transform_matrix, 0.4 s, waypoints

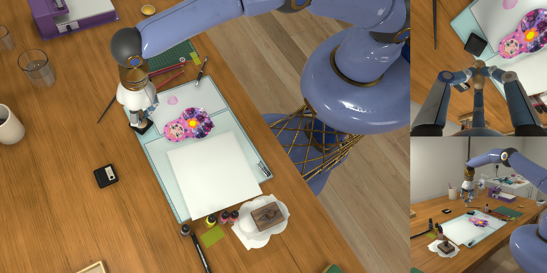R 683 -125 112, 2 1 -100, -45 89 0, 8, tips 0 -12 145, 11 6 146, -10 6 145. Camera 787 286 831, -29 -35 -89, -88 46 10
matrix: -0.894 -0.447 0.019 0.683 -0.447 0.894 0.006 -0.125 -0.020 -0.003 -1.000 0.112; gripper: 0.008; thumb: 0.000 -0.012 0.145; index: 0.011 0.006 0.146; middle: -0.010 0.006 0.145

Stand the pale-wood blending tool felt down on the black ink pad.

matrix: -0.896 -0.445 0.013 0.670 -0.445 0.896 0.005 -0.154 -0.014 -0.001 -1.000 0.073; gripper: 0.000; thumb: 0.000 -0.008 0.143; index: 0.003 0.002 0.142; middle: -0.002 0.003 0.141
